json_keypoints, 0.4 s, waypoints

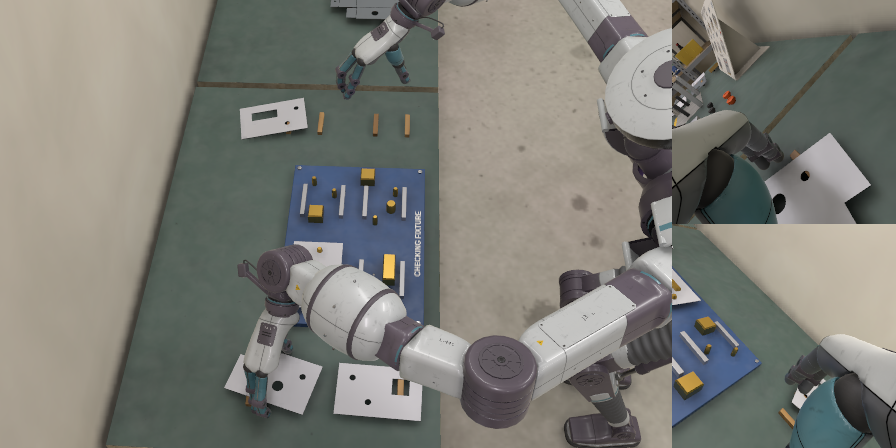R 706 -294 1035, -1 -1 -100, 94 33 -1, 119, tips 21 -13 152, 30 130 154, 6 130 154. L 882 387 877, -10 5 -99, -29 -96 -2, 119, tips 21 14 151, 30 -127 154, 6 -130 154. Base. Camera 652 1089 2342, 7 -60 -80, -100 -7 -4
{"right": {"points": [706.4, -293.2, 1155.2, 640.1, -316.9, 1035.8, 771.4, -271.3, 1034.7], "thumb": [21.1, -13.2, 152.0], "index": [30.0, 129.8, 153.5], "middle": [5.7, 130.1, 154.2]}, "left": {"points": [893.9, 380.1, 996.1, 862.0, 320.0, 875.2, 901.9, 453.1, 878.5], "thumb": [20.9, 13.7, 151.4], "index": [30.0, -127.3, 154.4], "middle": [5.7, -130.1, 154.4]}, "base": [0.0, 0.0, 0.000]}

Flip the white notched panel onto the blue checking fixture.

{"right": {"thumb": [21.2, -13.1, 152.3], "index": [29.9, 128.8, 153.5], "middle": [5.7, 130.1, 154.1]}, "left": {"points": [894.3, 380.7, 985.2, 861.8, 319.8, 865.0, 901.7, 452.9, 867.0], "thumb": [21.0, 13.8, 151.4], "index": [30.0, -129.3, 153.8], "middle": [5.8, -129.9, 154.3]}, "base": [0.0, 0.1, 0.000]}
